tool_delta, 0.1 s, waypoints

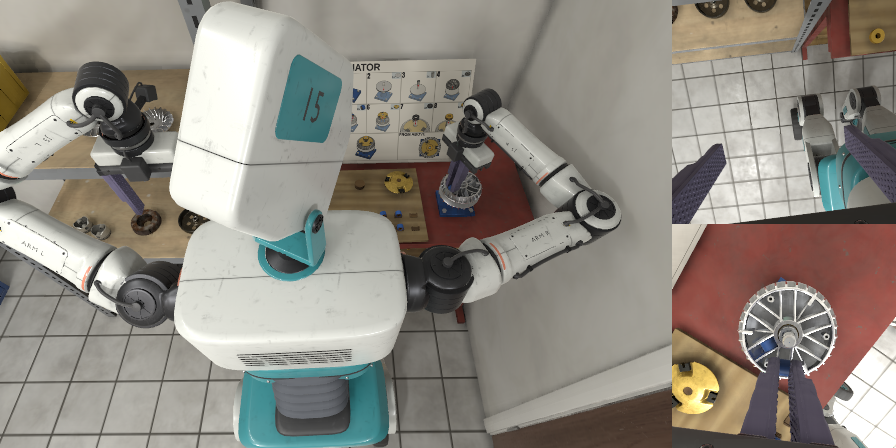R 298 799 651, 0 100 0, 44 0 -90, 11. L -326 581 433, 0 100 0, 100 0 4, 128. Base. Camera 912, -2 83 55, 100 2 0

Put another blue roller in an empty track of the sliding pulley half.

R500500501500500500515 L500500500 B500500500
